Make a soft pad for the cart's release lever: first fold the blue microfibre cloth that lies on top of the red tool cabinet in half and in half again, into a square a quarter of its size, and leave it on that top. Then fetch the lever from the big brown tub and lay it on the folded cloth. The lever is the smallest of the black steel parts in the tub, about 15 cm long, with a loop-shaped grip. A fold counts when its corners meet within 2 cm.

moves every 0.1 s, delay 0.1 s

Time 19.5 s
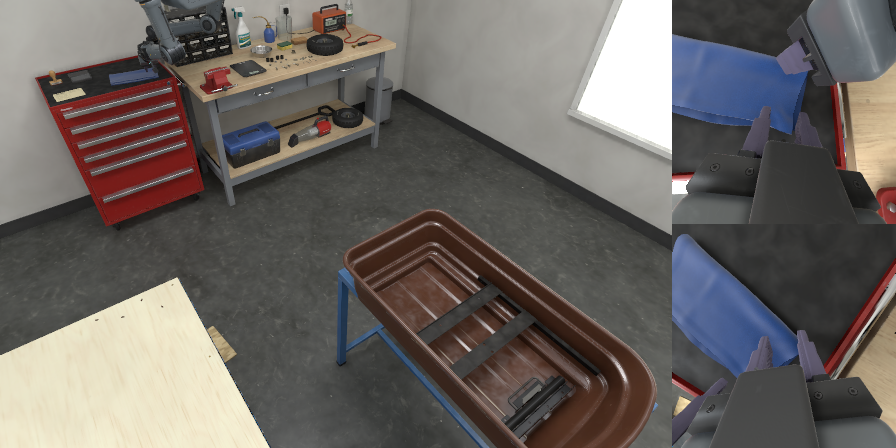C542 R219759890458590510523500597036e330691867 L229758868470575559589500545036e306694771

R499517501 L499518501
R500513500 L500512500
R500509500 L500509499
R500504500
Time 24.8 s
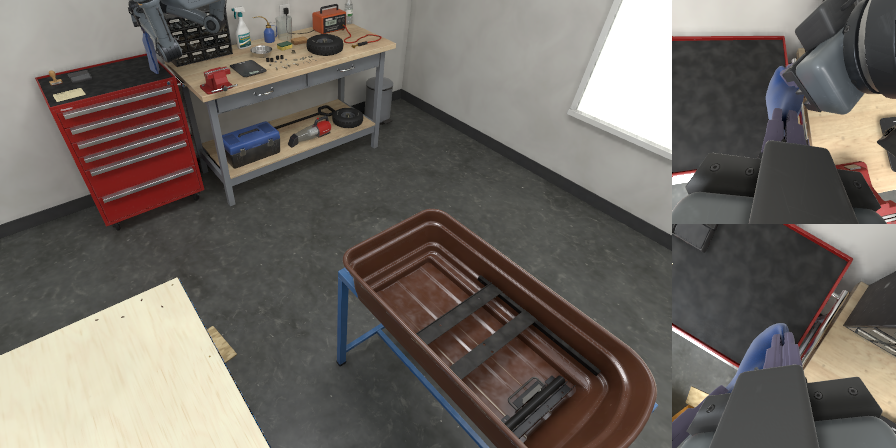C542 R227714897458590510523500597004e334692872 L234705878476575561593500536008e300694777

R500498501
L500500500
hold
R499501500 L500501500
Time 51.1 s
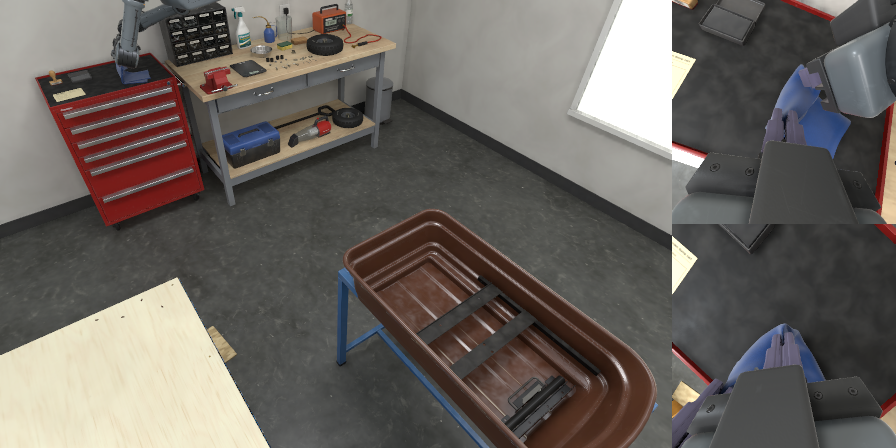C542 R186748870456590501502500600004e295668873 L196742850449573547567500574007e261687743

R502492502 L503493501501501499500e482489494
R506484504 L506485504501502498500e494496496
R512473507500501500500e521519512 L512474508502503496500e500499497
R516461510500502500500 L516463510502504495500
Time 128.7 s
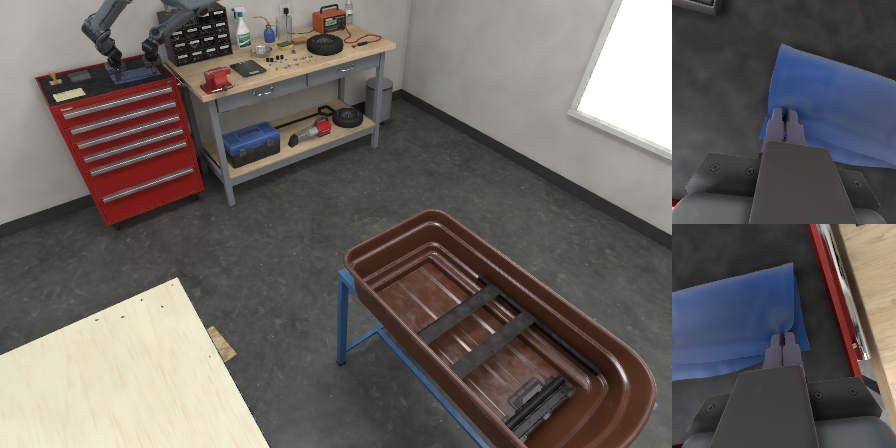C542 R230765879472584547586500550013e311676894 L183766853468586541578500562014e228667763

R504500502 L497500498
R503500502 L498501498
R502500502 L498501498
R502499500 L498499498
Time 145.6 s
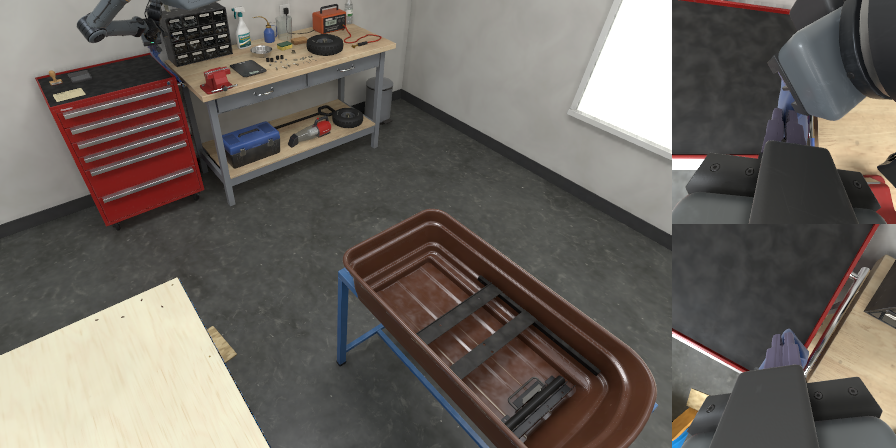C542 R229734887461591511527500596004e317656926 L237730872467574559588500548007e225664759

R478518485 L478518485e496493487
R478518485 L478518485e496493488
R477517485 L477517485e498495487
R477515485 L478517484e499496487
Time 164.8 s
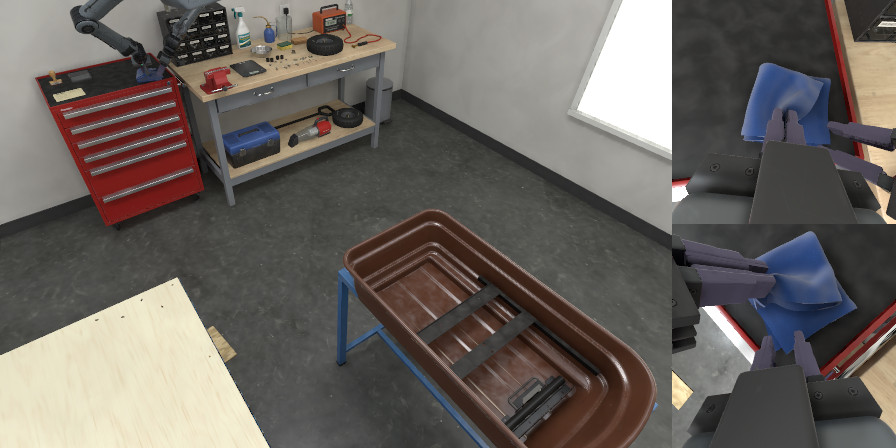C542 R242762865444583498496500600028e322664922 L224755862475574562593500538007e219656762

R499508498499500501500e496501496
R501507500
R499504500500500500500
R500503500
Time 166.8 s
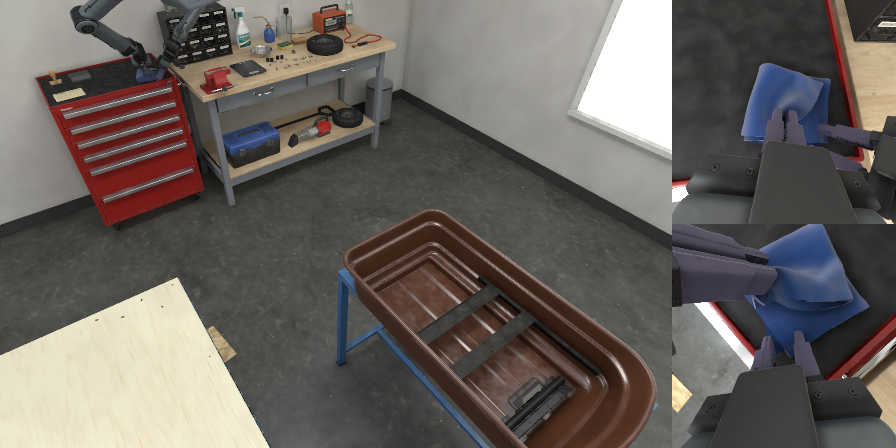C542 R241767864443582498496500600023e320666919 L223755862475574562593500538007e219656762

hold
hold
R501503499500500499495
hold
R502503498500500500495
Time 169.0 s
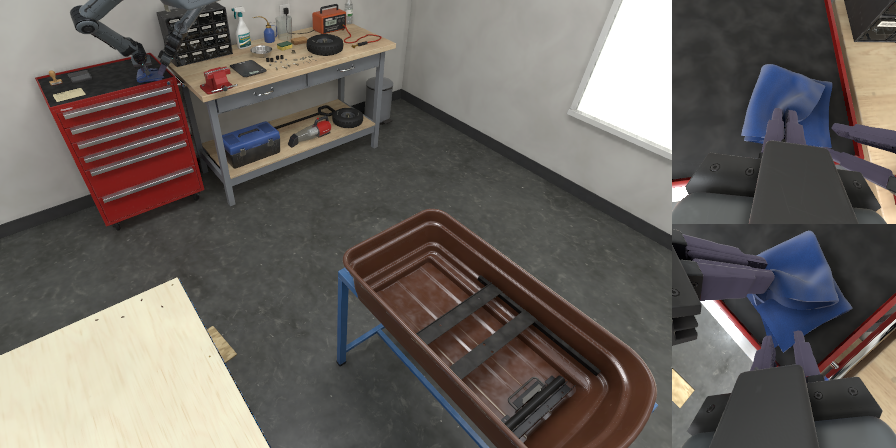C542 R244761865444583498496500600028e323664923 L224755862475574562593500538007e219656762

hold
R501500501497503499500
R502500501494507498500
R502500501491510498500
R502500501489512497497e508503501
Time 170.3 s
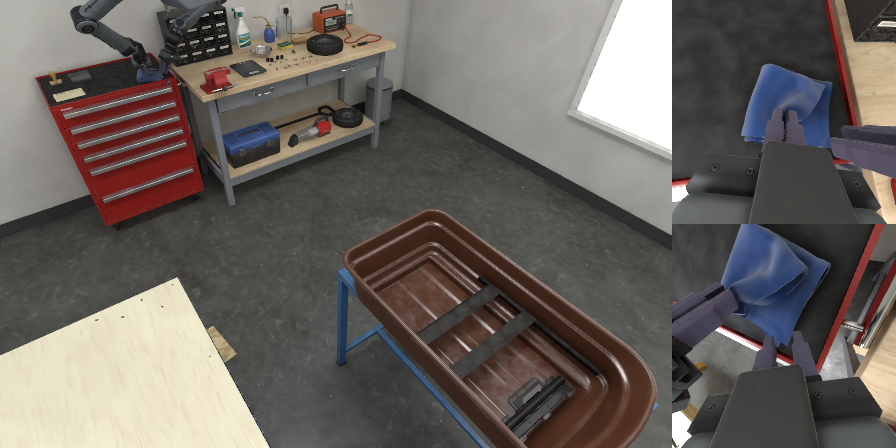C542 R247761867452586486544537582025e333669923 L224756862475574562593500538007e219655762

R502499502488513496500
R502500501488513496497
R502500501489513497500
R501499500489512497500
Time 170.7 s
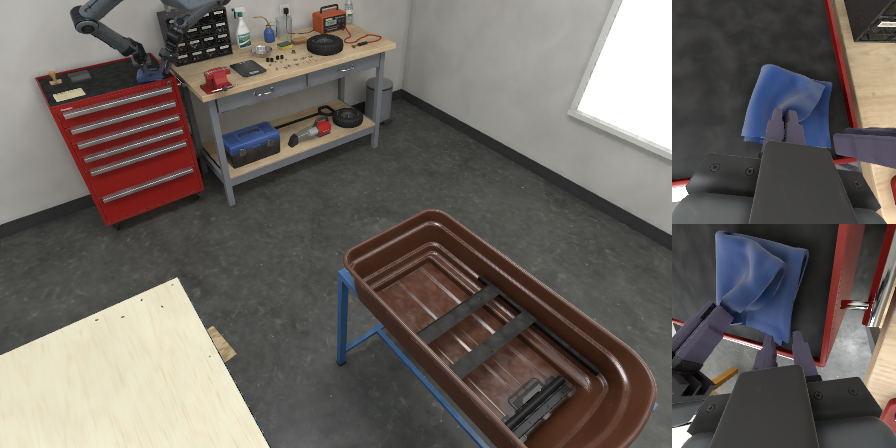C542 R247761867453586481560547565025e337670923 L224755862475574563593500538007e219656762

R501502500490510497500
R499505499493508498500
R498510497
R497512496499501500500
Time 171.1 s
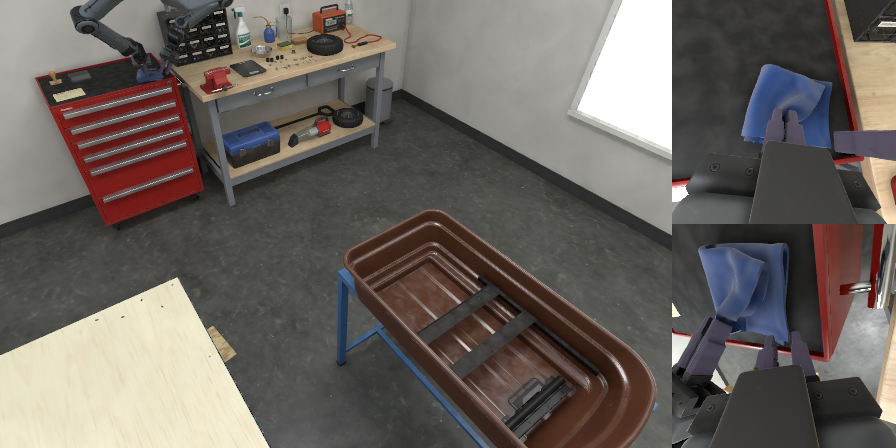C542 R248762867454585476571552547022e340672922 L224756862475574562593500538007e219656762

R496511496e494502494
R498509497
R498505499
hold
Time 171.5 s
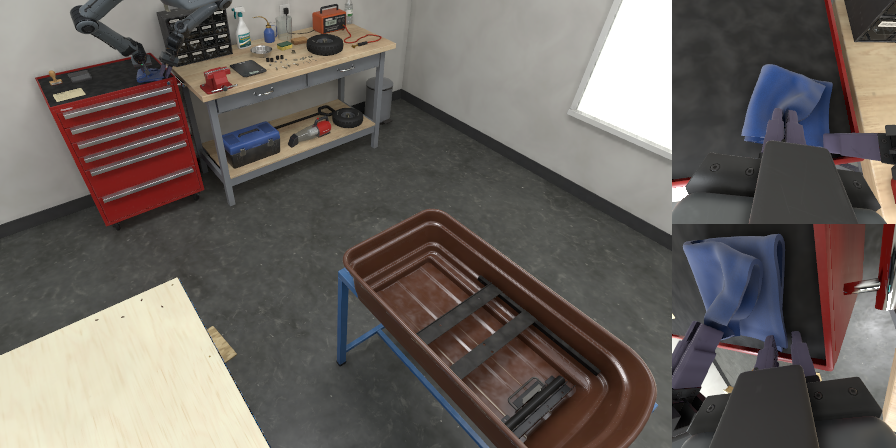C542 R246766866454585476571552547022e337674919 L223755862475574562593500538007e219655762

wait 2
R499501500500500500493
R498501499500500500478
R497500498
R496499498
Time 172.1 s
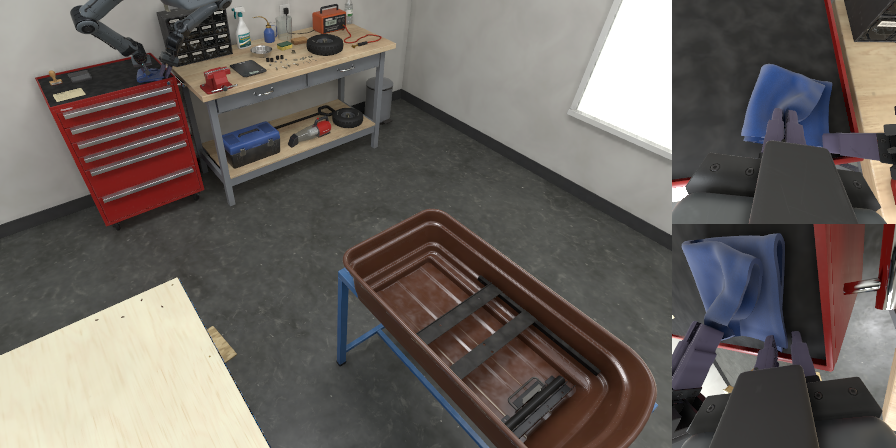C542 R246766866454585476572552547022e337674919 L224756862475574563593500538007e219655762

R495499497
R497499499
R498498499
R498498499
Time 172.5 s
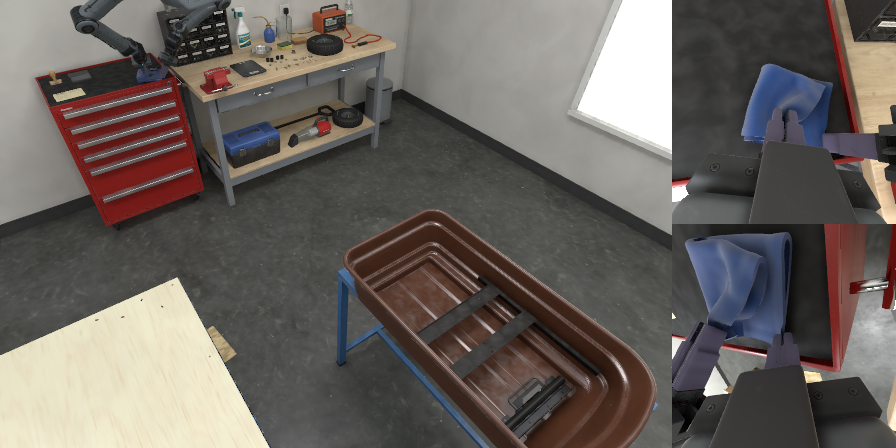C542 R245766865454585476571552547002e336674918 L224756862475574562593500538007e219655762

hold
hold
hold
R500497499
R499494498
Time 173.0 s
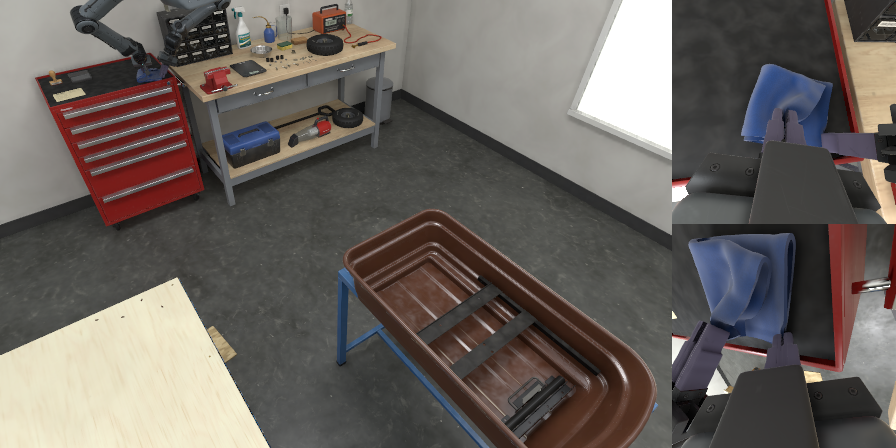C542 R244766864454585476571552547002e336674918 L224755862475574562593500538007e219655762

R499492498
R499493498
R500496499
hold
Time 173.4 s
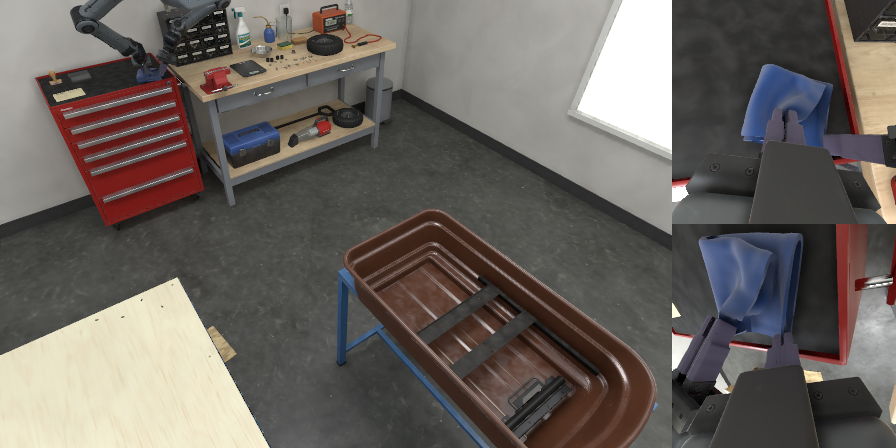C542 R244763863454585476571552547002e336674919 L224756862475574563593500538007e219655762

hold
R500500500
hold
hold
hold
hold
R500500499
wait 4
R498498498499500502500
R497497495499500503500
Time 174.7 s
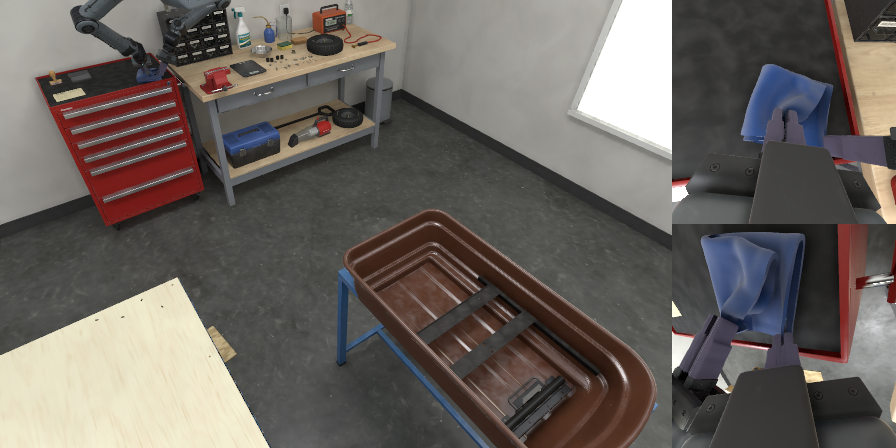C542 R244762863454585476571552547002e336674919 L224756862475574562593500538007e219655762

R497497492498501504500
R497497490497502506500
R499499491497504506500
R501501492497506505500
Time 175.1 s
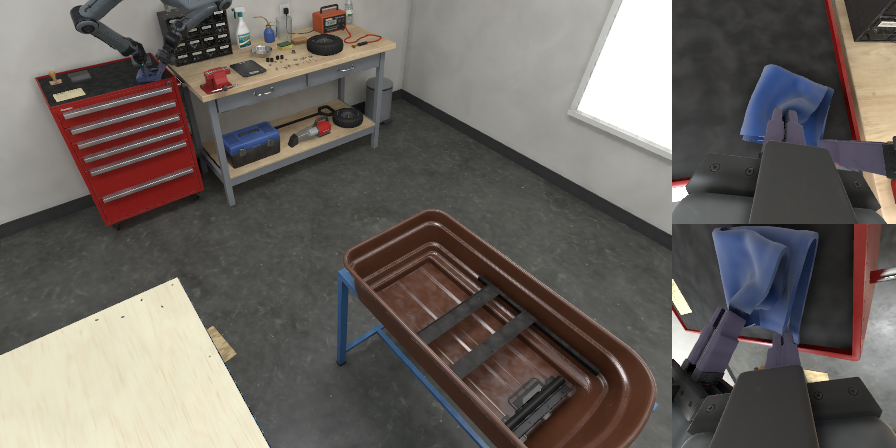C542 R243761860448581474569558544002e338675918 L223755862475574562593500538007e219655762

R501502493497506505500e507505497
R501502495498505504500e505504498
Re503503498
hold
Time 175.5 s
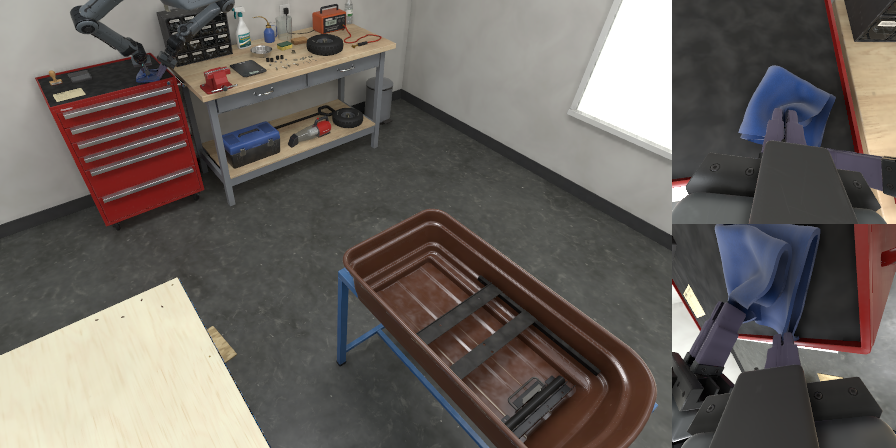C542 R243762857441577475568564536002e341677917 L224756862475574562593500538007e219656762

hold
hold
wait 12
R501501502500499500500
R502502505499498500500
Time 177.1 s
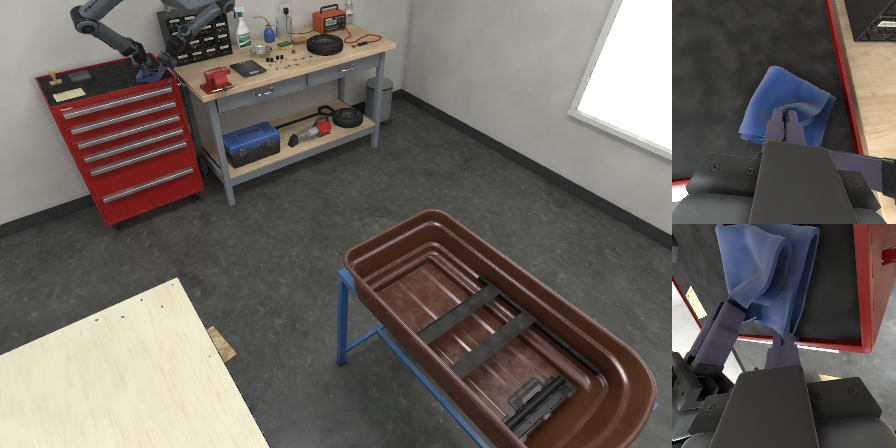C542 R243762857440576475568564536002e341678916 L224756862475574562593500538007e219656762

R503503509499497500500
R503503511500496500500
R503503510500496500500
R504503510500496500500
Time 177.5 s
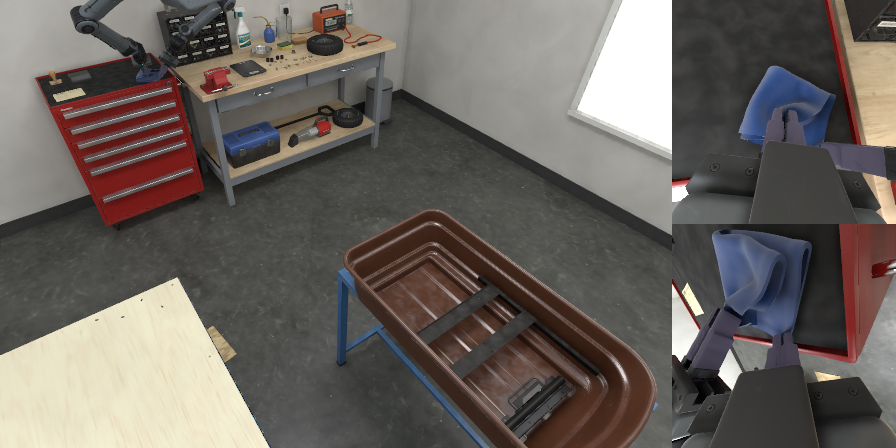C542 R244763861442576472566564539002e342676918 L224756862475574563593500538007e219656762

R503502510500496500500
R503502510499496500500
R503502509499496500500
R503502509500497500500
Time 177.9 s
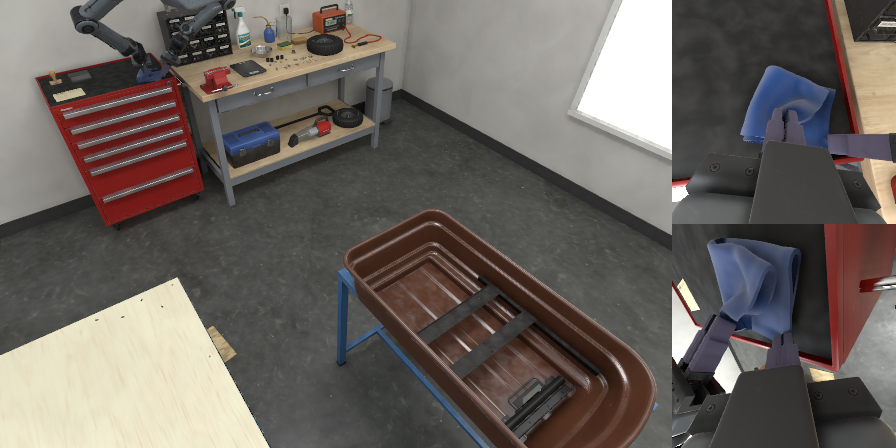C542 R246764865444576468564565542002e343674921 L223755862475574563593500538007e219656762

R503502507500497500500
R502502505500498500500
R501501503
hold
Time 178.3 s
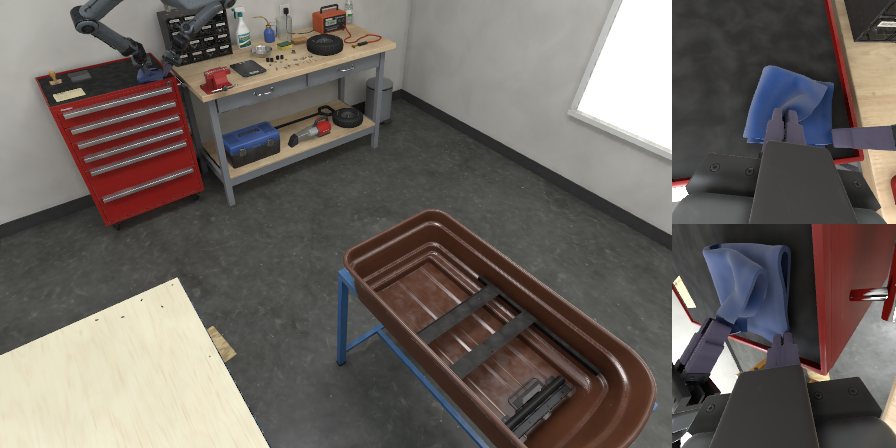C542 R247765868445576466562565544002e343673922 L224756862475574563593500538007e219656762

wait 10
R498498498
R496497496
R494496494501501500500
R494496492501502500500
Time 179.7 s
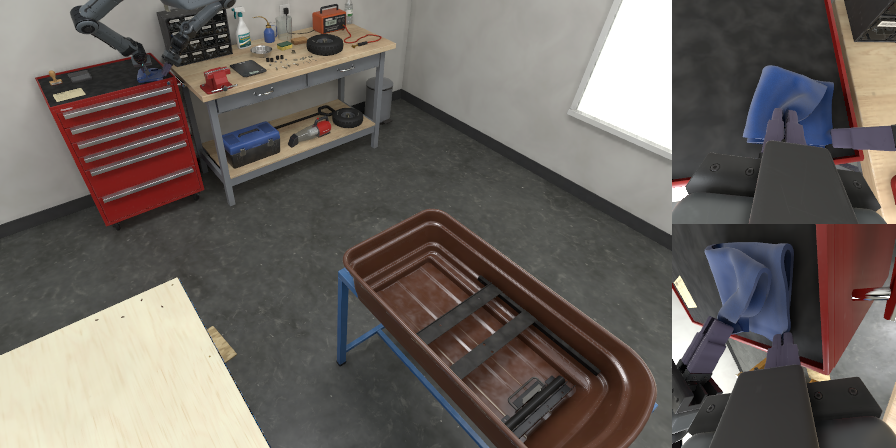C542 R246764867445576466562565544002e343673922 L224756862475574562593500538007e219656762

R495498492500502500500e495501497
R496501493500502500500e495501496
R496504495500503501500e497504494
R498506494500503500500
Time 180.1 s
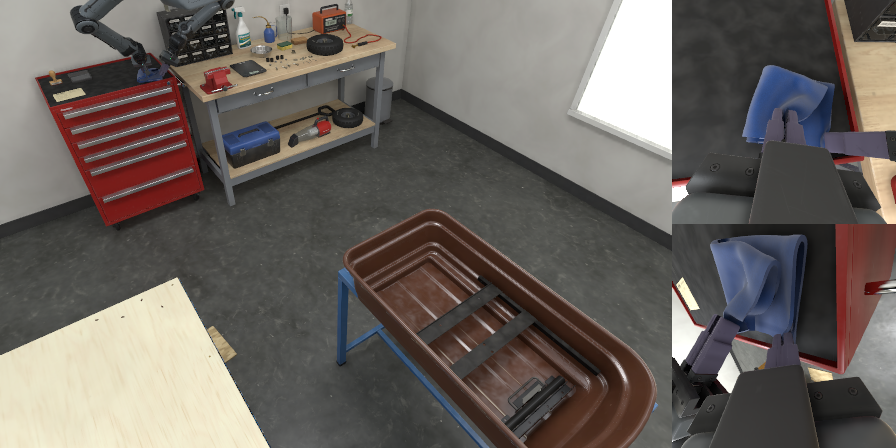C542 R244763864444577468564564543002e341674920 L224755862475574562593500538007e219655762

R499506496500502500500
R499504497500502500500
R500502498
hold
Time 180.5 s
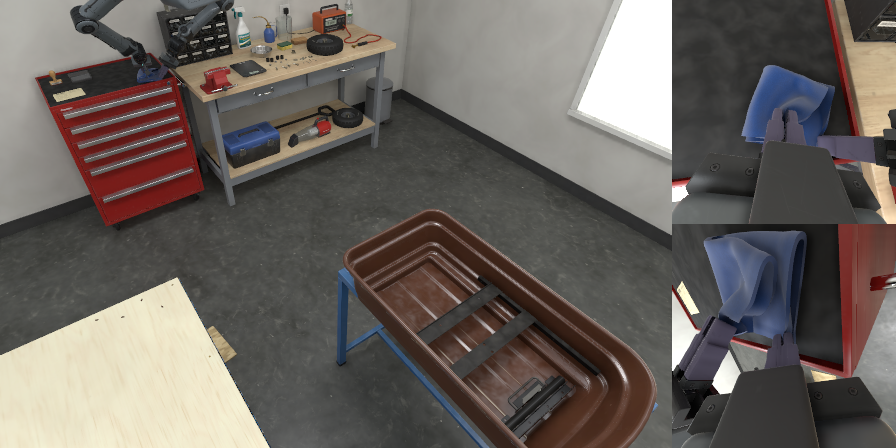C542 R243766862443577471565564541002e340676918 L224756862475574562593500538007e219656762

hold
R500500499500500500512
R499499499
R498499499
R497498499
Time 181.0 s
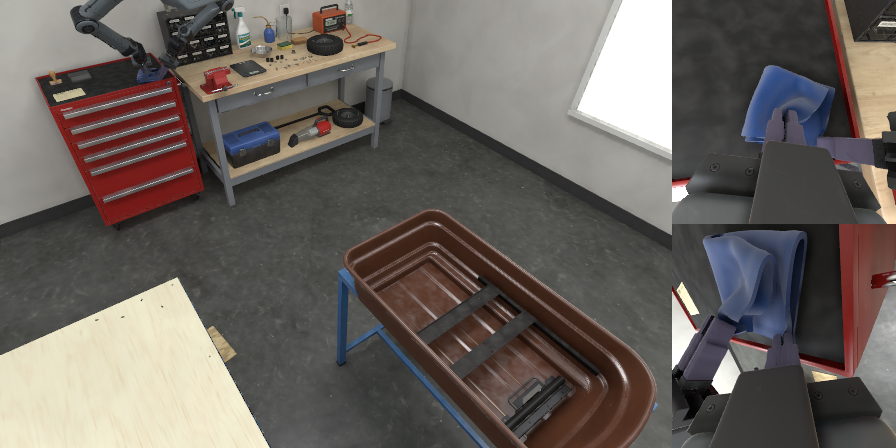C542 R243766862443577471565564540002e340676918 L224756862475574562593500538007e219656762

hold
R500499500
R503499502
R506498504
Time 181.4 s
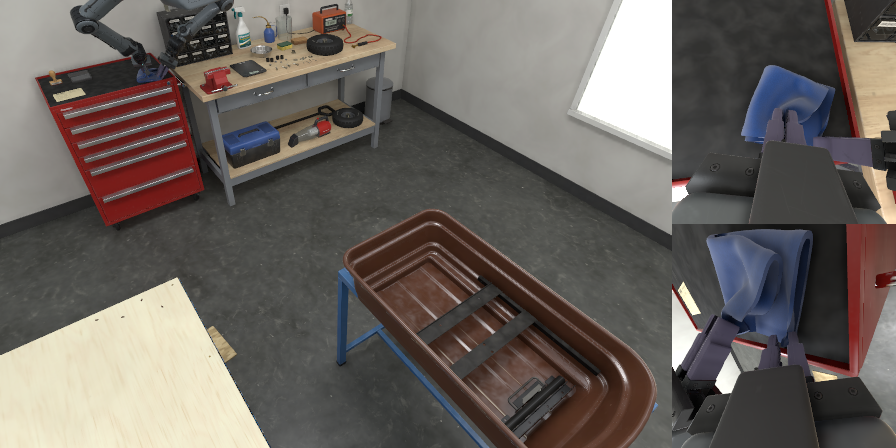C542 R242765861443577471565564540014e339676918 L224756862475574562593500538007e219656762

R509496506
R510493507
R507489508
R503488507
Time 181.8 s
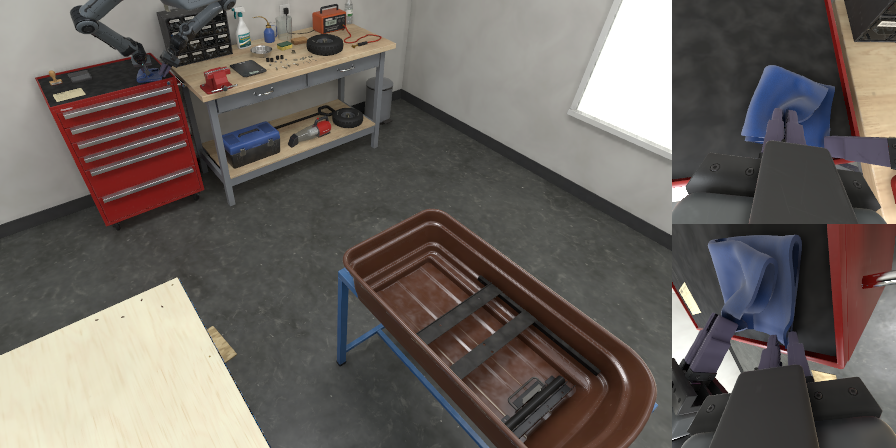C542 R246763864443577471565564540014e343675920 L224756862475574563593500538007e219655762

R500492504
hold
hold
hold
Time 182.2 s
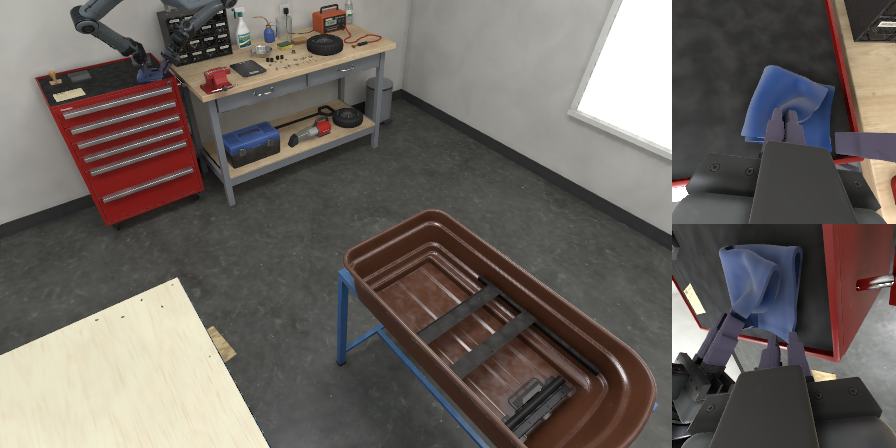C542 R246760866443577471565564540014e345673923 L224756862475574563593500538007e219656762

R499498503502498499500
R498496506504496498506
R496492510508494497500
R496489513511492495510e483487509
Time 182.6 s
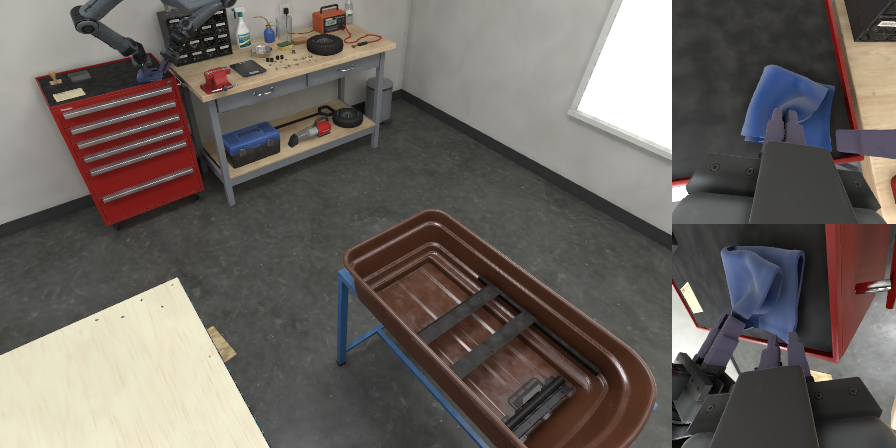C542 R246759867445578472565562544014e344672923 L224756862475574562593500538007e219656762

R494488514512491494500e479485509
R493489515513491494503e478486506
R491491514513490495500
R487494512513490496503
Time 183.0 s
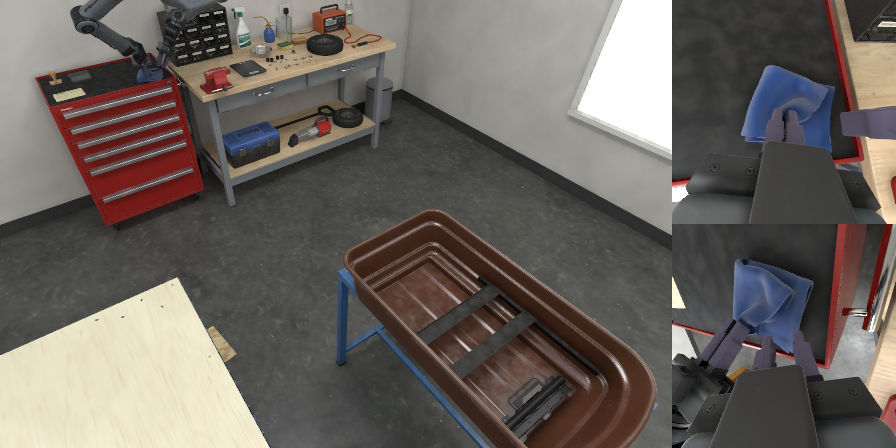C542 R243754873454586480562547563027e335666927 L223755862475574563593500538007e219656762

R484496510514491497500
R483496508514491498500
R482497509514491498500
R482498509514491498504
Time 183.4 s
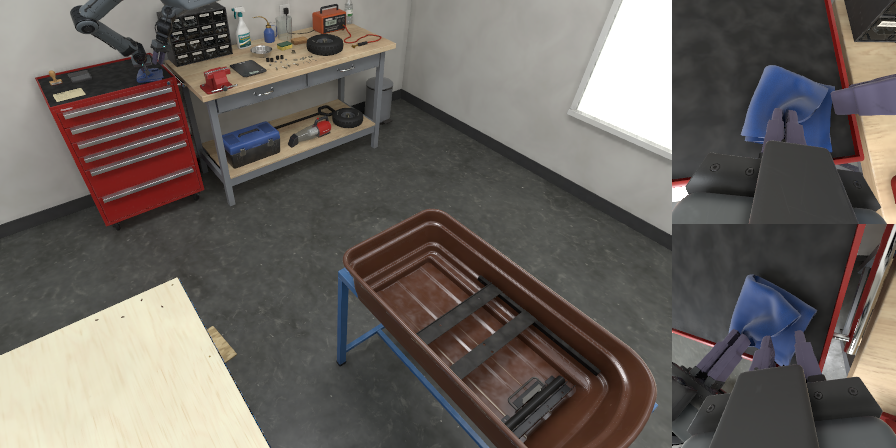C542 R238752877459591491554532578030e324663925 L224756862475574562593500538007e219655762

R481498507514491498500
R480499506513491499500e473491488
R479502504511491499500
R479503502509492499500
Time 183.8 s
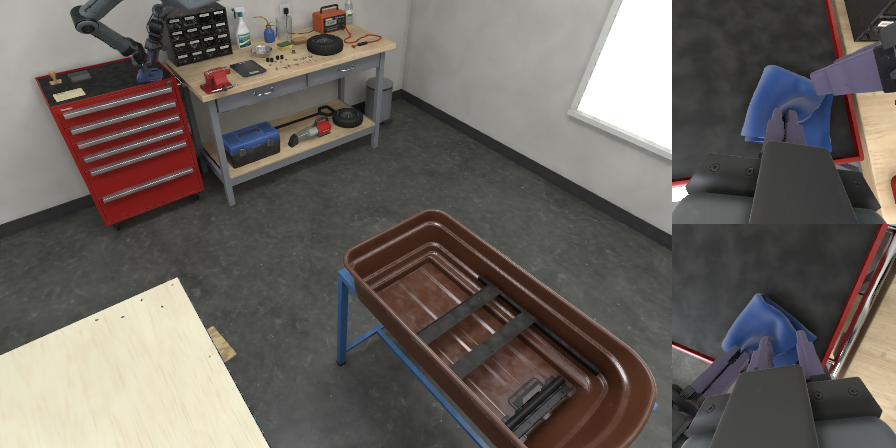C542 R229751881462592505543513590034e313659920 L224756862475574562593500538007e219655762

R484503500507494499500
R489502500504496500500
R494501500502498500500
hold
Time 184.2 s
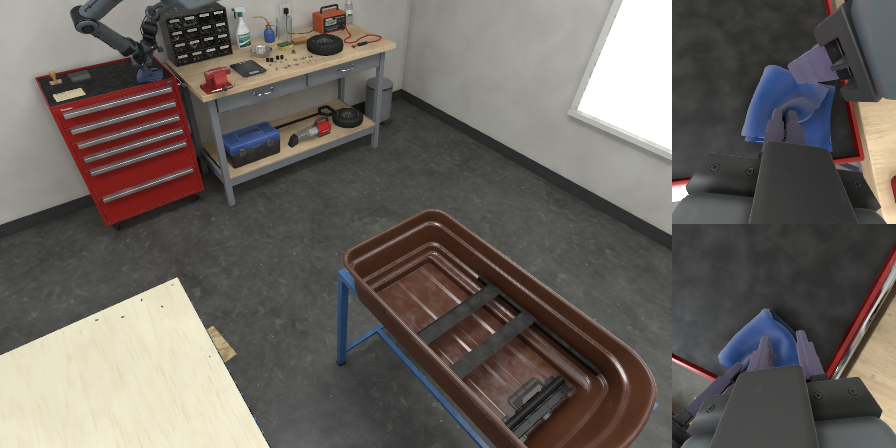C542 R221752881461591512532501595034e305658914 L223756862475574562593500538007e219655762

hold
hold
R501502499499504498500 L500501500502500496500
R501504498498507496500 L499503499503500491500
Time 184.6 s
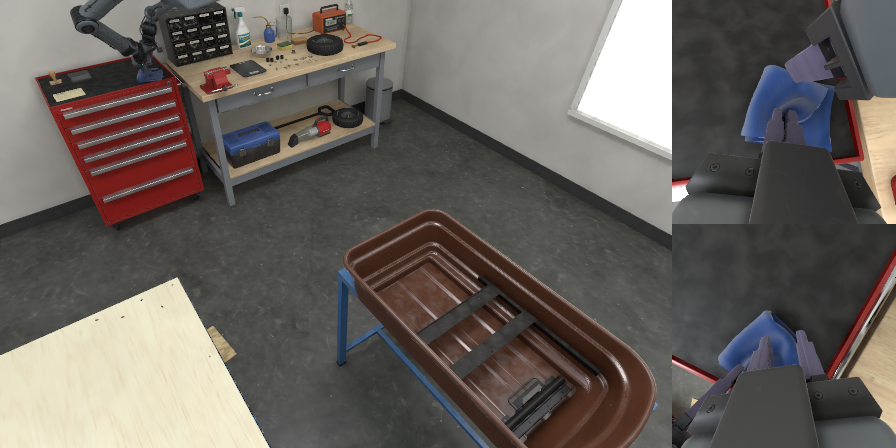C542 R220752881461591513531500595034e305658913 L224756862475574562593500538007e219655762

R500506497497510495500 L498504498504500488500
R500507498497513494500 L498504499506500485500
R501508497496513493500 L499504499506500485500
R501508496497511493500 L499503498505501486500
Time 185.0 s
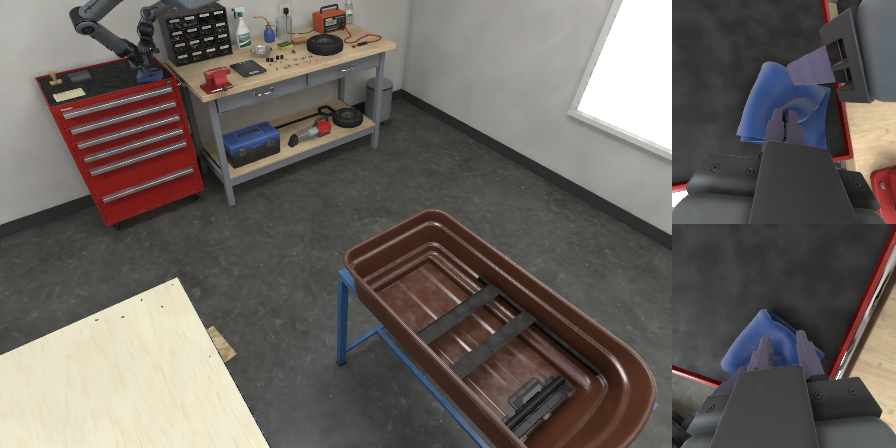C542 R221755881471595514545501589034e302660907 L223757862487572568591481537007e220656759

R501509498498508495500 L499502500504501491500
R500510498 L499501500502500496500
R501512499
R501512499 L500500500500500499500
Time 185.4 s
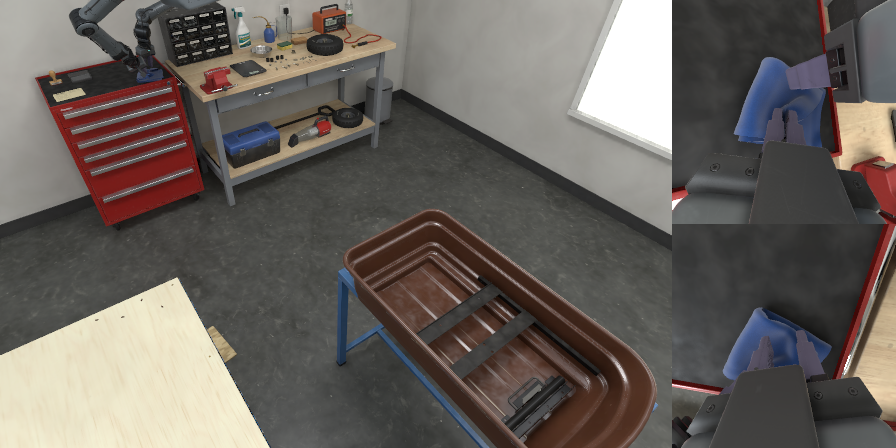C542 R221758879479597514556500583034e299662900 L222758861497570572588467535007e220657757

R500510498
R500507499
R499504500
hold
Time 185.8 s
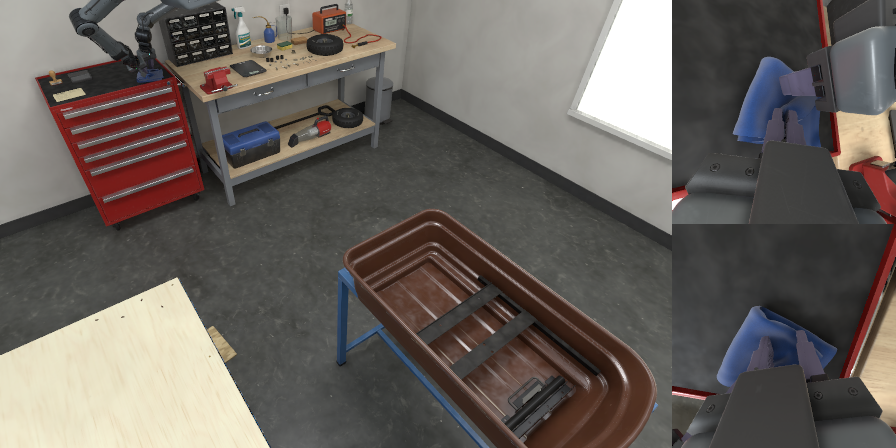C542 R221763879479597514556500583034e298663897 L223758862498570572587466535007e220657757

hold
hold
R501500500500501500500
R500501500
R500502500
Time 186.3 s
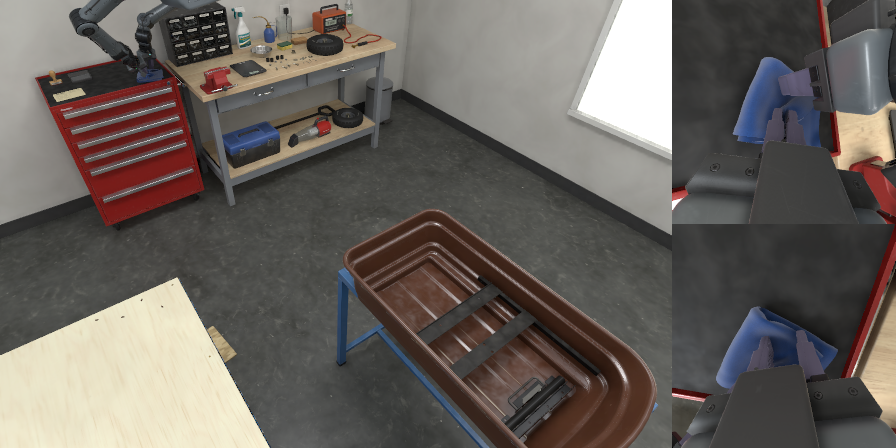C542 R221764879479597514556500583034e298663897 L223758862498570572587466535007e220657757

R500503500
hold
hold
R500501500
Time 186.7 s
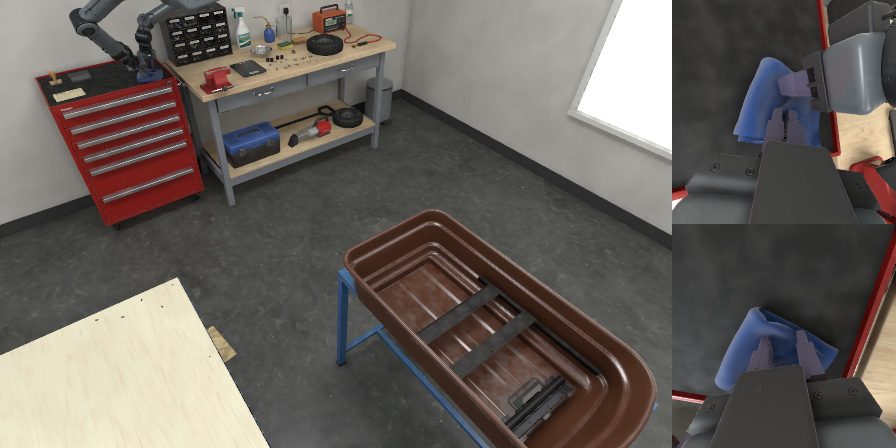C542 R221765879479597514556500583034e298663896 L223758862498570572587466535007e220657757

hold
hold
hold
R500501500
R500502500
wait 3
R500502499500500500492
hold
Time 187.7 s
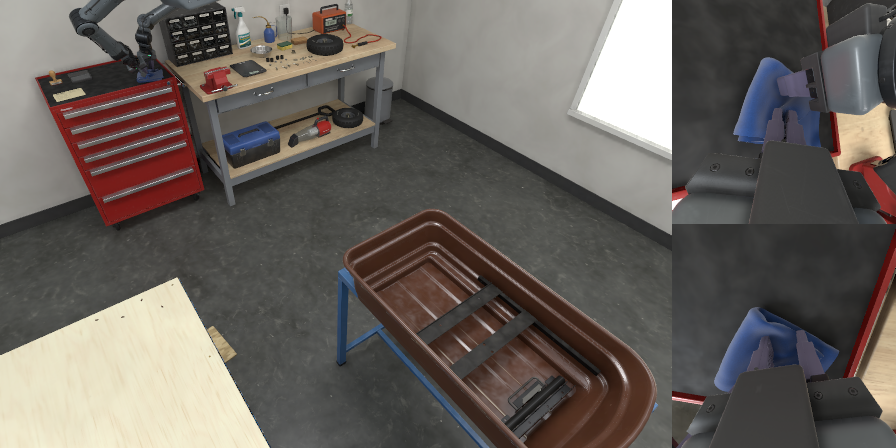C542 R221765879479597514556500583034e298664896 L223758862498570572587466535007e220657757

hold
hold
R500502499
hold
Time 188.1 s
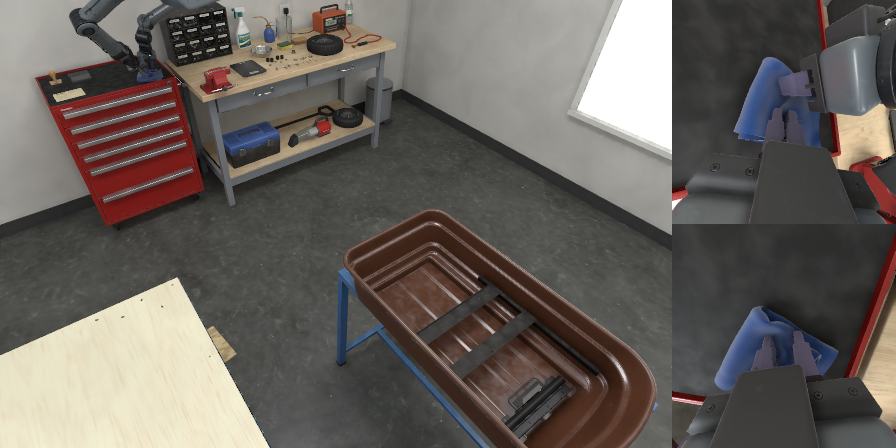C542 R221765879479597514556500583026e298664896 L223758862498570572587466535007e220657757

R500502499500500500490
R499502498
R499502497500500500493
R499502497
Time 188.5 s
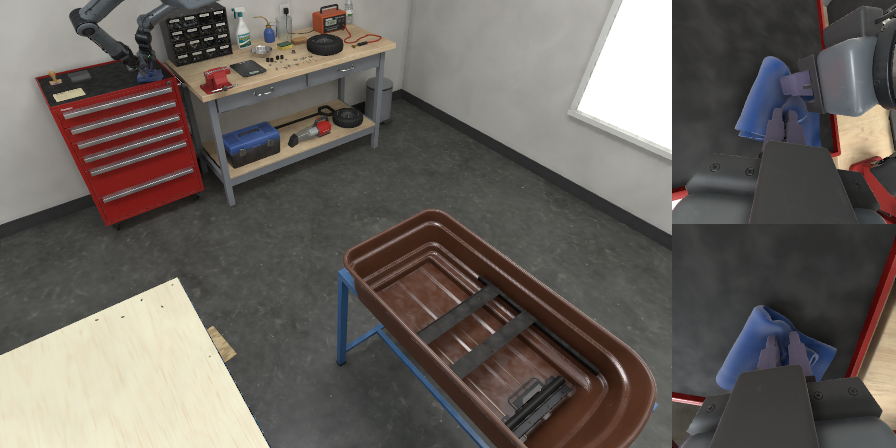C542 R220765878479597514556500583017e298664895 L223758862498569572587466535007e220657757

R499502497500500500495
R498502496500499500495
R499502497
R500502498
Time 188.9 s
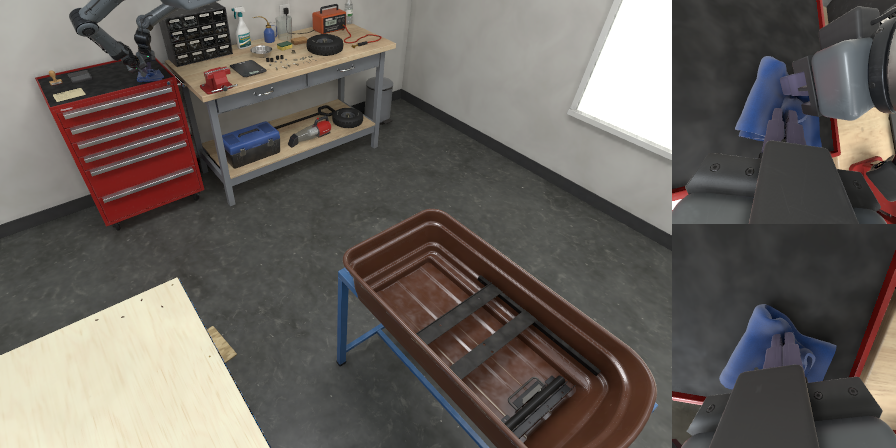C542 R220766877479597514556500583005e297664894 L223758862498569572587466535007e220657757

R500503498
R500503498499500500490
R500502498
hold
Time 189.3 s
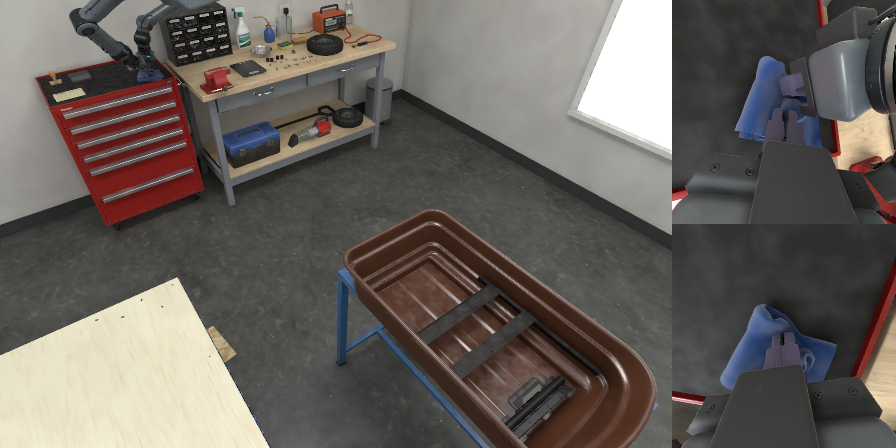C542 R219766877479597514556500583004e297664893 L223758862498569572587466535007e220657757

hold
R500499499500500500500 L500499499500500501500
R499495499 L500497499499500502500
R498490500501499501500 L500494499498499504500
R497484501502497502500 L500492500498500506500
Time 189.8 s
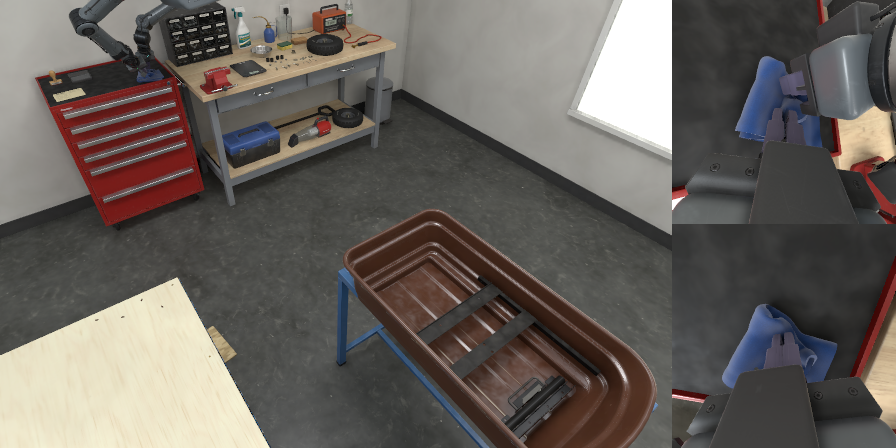C542 R219764876479597514556500583004e297663894 L223757861497570571588468536007e220656757

R497481502502497502500 L500491500498500506500e495493501
R497482502501498501500 L499492500498500506500
R497486502501499501500 L499494500498500505500
R498491501 L500496500499500503500
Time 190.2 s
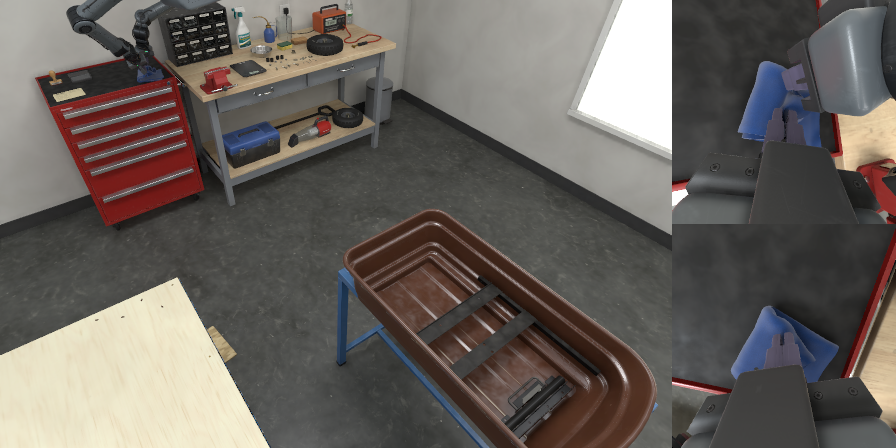C542 R218757877476596515553500585004e298662899 L222754861490572569590477537007e218654757

R499496500500499500500
R500499500500499500500
hold
hold
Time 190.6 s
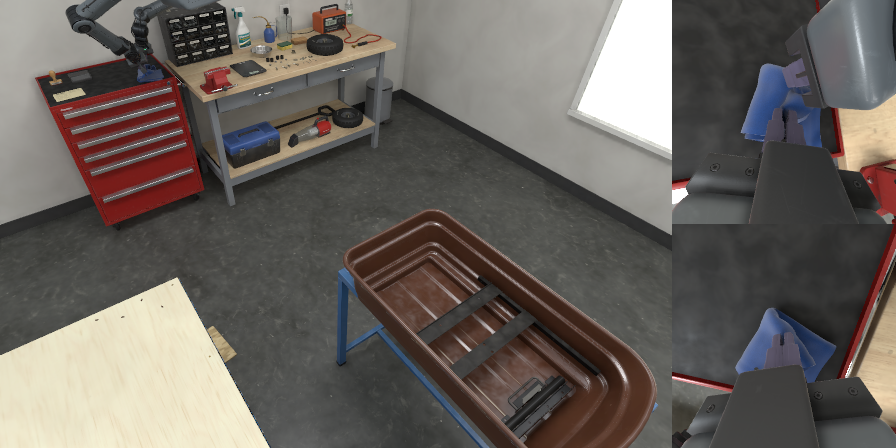C542 R217754877475596515552500586004e298661900 L222753861488572568591479537007e218653757

hold
R498494501500499501500 L499494499499500502500
R496486501501497501500 L497486499498499504500
R492476502501495501500 L495476500498499505500
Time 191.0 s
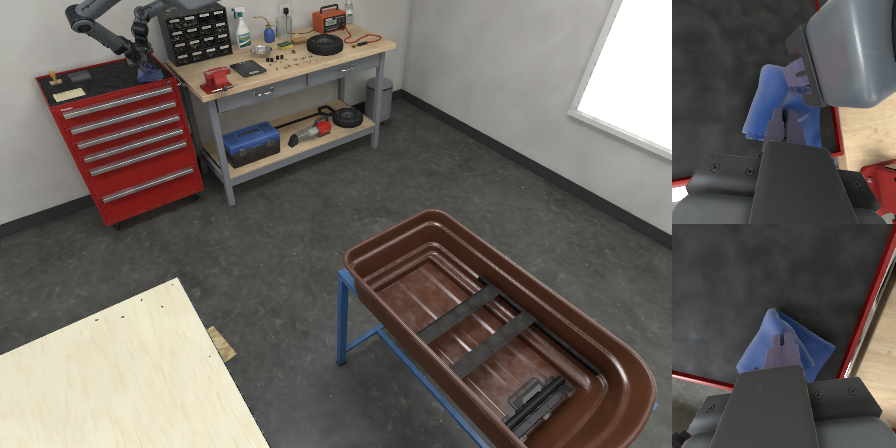C542 R217753877474595515551500586004e298661901 L222751861487572568591482537007e218653756

R489468502501493502500e495485511 L494468499497499506500e491481494
R489464502501492502500e495483512 L493464499496498507500e490479495
R489464503501492502500e495484511 L494464499496498507500e492480495
R491465505501493502500e497485512 L496465500497499507500e493482496
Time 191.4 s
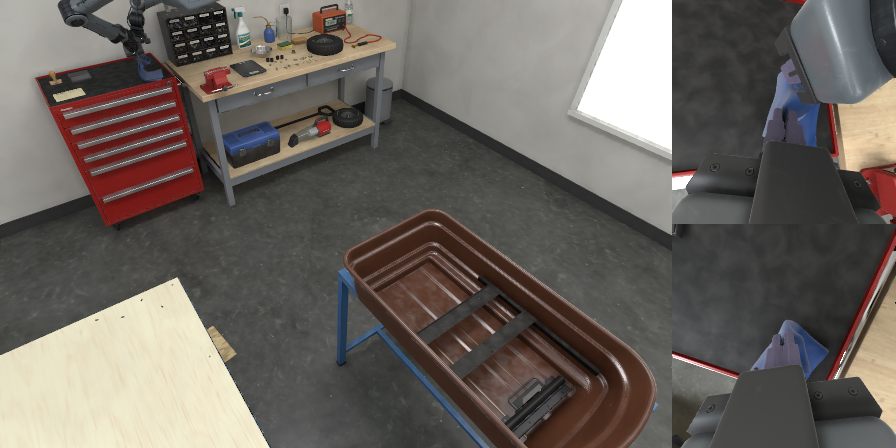C542 R213738878470594513541500591004e297655905 L219736861478574564591492540007e214645754

R494465507502494502500 L499464503497499506500e494485500
R503467513502495502500 L506466510498498504500e495488508
R511469518501496502500 L513469516499498502500e496492516
R516472523501497502500 L518471520499498501500e497495522
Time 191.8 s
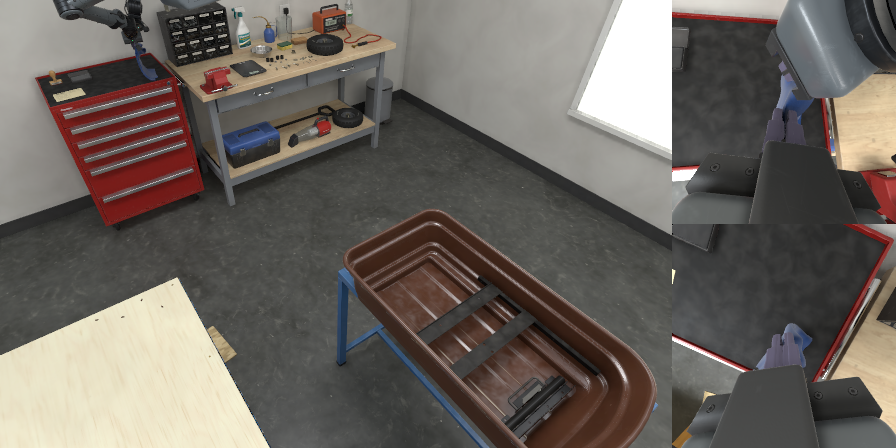C542 R212723881466593512533500594004e297649912 L220721864471573561591500542007e212639754

R517473524502498502500 L519472521499498500500e498496526
R518474525502498502500 L520473523499498500500e499498530
R519478525501498502500 L521476523499498500500e502500534
R520485526 L522484524499498499500e504503535
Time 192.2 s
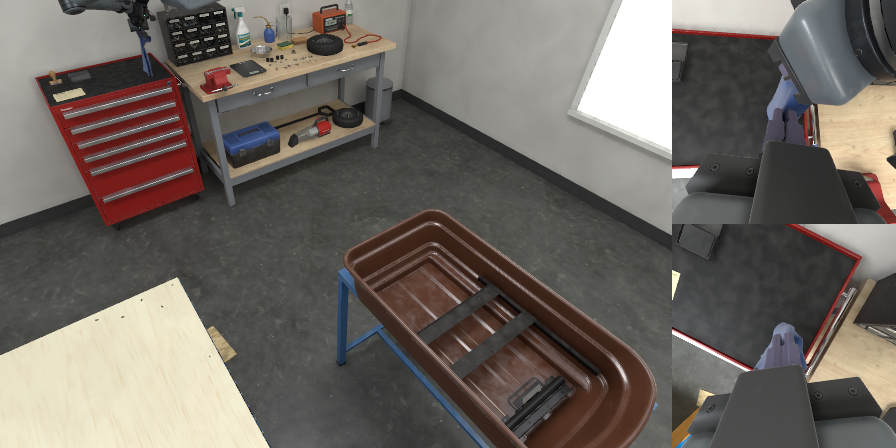C542 R220711891462592512530500595004e305646924 L228708874469573560589501545007e210637765

R520492527501499501500 L522491524e507506535
R521497527 L522496525499499500500e510509536
R522499528 L523499526e512509536
R521500528 L522500526e513508534
